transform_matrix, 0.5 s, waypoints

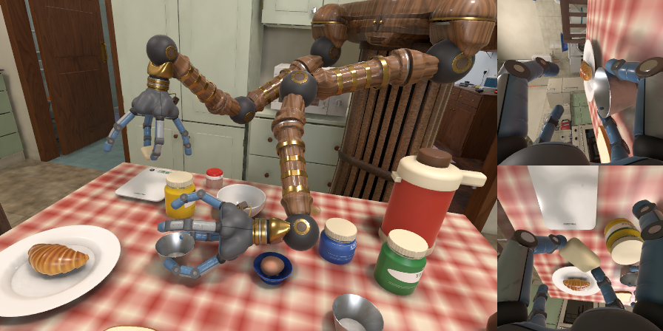R 861 -150 181, 19 1 -98, 5 100 2, 70, tips 0 -45 179, 116 0 176, 0 45 179, -116 0 176. L 891 145 87, 80 -59 -11, -48 -52 -70, 111, tips 0 70 179, 61 0 178, 0 -61 178, -67 -2 179. Camera 1052 666 493, -51 -76 -40, -84 54 6
right matrix: -0.981 0.046 0.187 0.861 0.048 0.999 0.007 -0.150 -0.186 0.016 -0.982 0.181; gripper: 0.070; thumb: 0.000 -0.045 0.179; index: 0.116 0.000 0.176; middle: 0.000 0.045 0.179; ring: -0.116 0.000 0.176
left matrix: -0.358 -0.484 0.798 0.891 -0.616 -0.520 -0.592 0.145 0.702 -0.703 -0.112 0.087; gripper: 0.111; thumb: 0.000 0.070 0.179; index: 0.061 0.000 0.178; middle: 0.000 -0.061 0.178; ring: -0.067 -0.002 0.179

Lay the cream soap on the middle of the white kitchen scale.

right matrix: -0.936 0.322 0.141 0.844 0.322 0.946 -0.022 -0.241 -0.140 0.024 -0.990 0.110; gripper: 0.055; thumb: 0.000 -0.038 0.176; middle: 0.000 0.033 0.175
left matrix: -0.358 -0.484 0.799 0.891 -0.616 -0.521 -0.591 0.144 0.702 -0.703 -0.112 0.087; gripper: 0.108; thumb: 0.000 0.067 0.178; ring: -0.062 0.002 0.179
